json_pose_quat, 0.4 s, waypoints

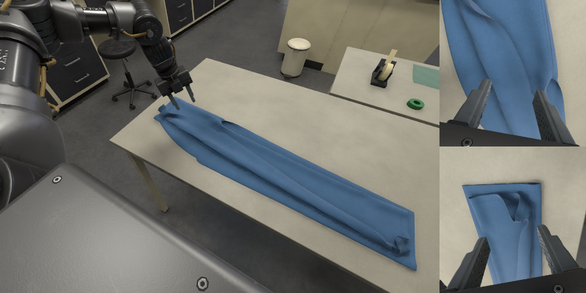R 444 -354 141, 34 24 -91, -93 -7 -37, 60. L 558 441 140, 16 -20 -97, 79 -57 24, 53. Base. Head 30 52. Camera 115 38 624, 53 31 -79, 50 -87 0
{"right": {"position": [0.444, -0.354, 0.141], "rotation": [0.211, -0.731, 0.647, -0.049], "gripper": 0.060}, "left": {"position": [0.558, 0.441, 0.140], "rotation": [0.125, 0.885, 0.448, 0.026], "gripper": 0.053}, "base": [0.000, 0.000, 0.000], "head": [0.523, 0.906]}

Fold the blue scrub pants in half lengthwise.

{"right": {"position": [0.444, -0.354, 0.140]}, "left": {"position": [0.572, 0.359, 0.121], "rotation": [0.047, 0.967, 0.252, 0.001], "gripper": 0.050}}
